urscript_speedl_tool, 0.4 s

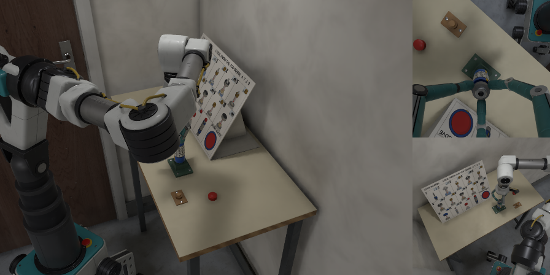R -84 749 972, 1 100 -1, -54 1 84, 26, tips 0 -20 199, 17 9 200, -16 10 200. Base. Camera 875, 0 61 79, 100 0 0

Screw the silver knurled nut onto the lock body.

speedl(in_tool([0.000, 0.000, 0.000, 0.00, 0.00, 0.00]), a=5)
rq_move(205)
set_thumb([0.000, -0.011, 0.000])
set_index([0.006, 0.003, 0.000])
set_middle([-0.007, 0.003, 0.000])
set_base([0.000, 0.000, 0.000])
